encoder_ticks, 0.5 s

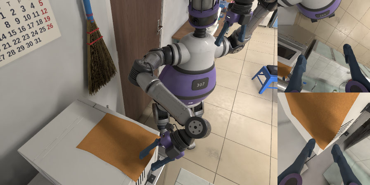R joints -65 147 58 62 -111 104 -129, 615 -484 1148, 0 -77 -64, 54 54 -65, 46. L joints 158 2 -106 70 -23 104 -113, 307 -28 1382, 0 0 -100, 0 100 0, 100. Torso joints 254. Camera 877 -572 1738, -71 16 -69, 25 97 -3
1304,3716,2713,2758,787,3227,583,46,3841,2069,845,2845,1789,3232,764,100,254

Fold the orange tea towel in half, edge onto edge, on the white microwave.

1352,3672,2630,2842,824,3189,624,46,3840,2069,845,2845,1789,3232,764,100,254
